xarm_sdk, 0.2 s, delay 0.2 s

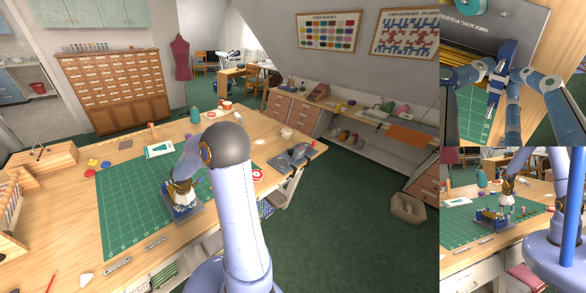R 469 6 81, 16 -3 -99, -97 19 -16, 15, tips 0 -31 146, 3 2 145, -10 6 145. Camera 15 105 750, 68 -42 -60, -52 -85 0
arm.set_servo_cartesian([469.2, 6.3, 81.4, -170.6, 0.0, -101.2])
arm.set_gripper_position(91)
arm.move_thumb(0.0, -31.1, 146.4)
arm.move_index(3.2, 2.0, 145.3)
arm.move_middle(-10.2, 6.2, 145.1)

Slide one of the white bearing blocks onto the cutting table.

arm.set_servo_cartesian([469.9, 7.3, 83.8, -170.5, 0.0, -101.1])
arm.set_gripper_position(2)
arm.move_thumb(0.0, -25.9, 144.8)
arm.move_index(0.7, -0.3, 143.9)
arm.move_middle(-8.6, 3.1, 143.7)
